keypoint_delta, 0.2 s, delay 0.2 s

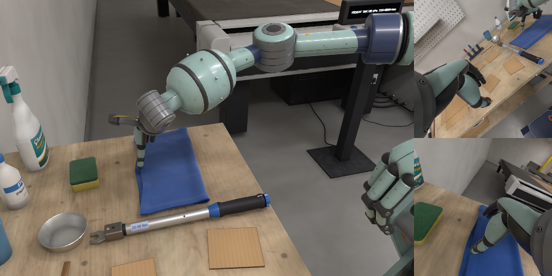R -175 501 703, -22 97 5, -12 -8 99, 86, tips 15 -3 125, 21 98 126, 4 97 125, -13 98 121. L 246 319 311, 1 100 0, 100 0 8, 38, tips 15 -20 124, 21 -73 125, 4 -74 125, -13 -74 122. Camera 555, 0 55 83, 100 1 0

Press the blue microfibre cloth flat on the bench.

R488512518495499507498497498t500501500i500500500m500500500r500500500 L500500500505500500496500500t500500500m500501500r500500500
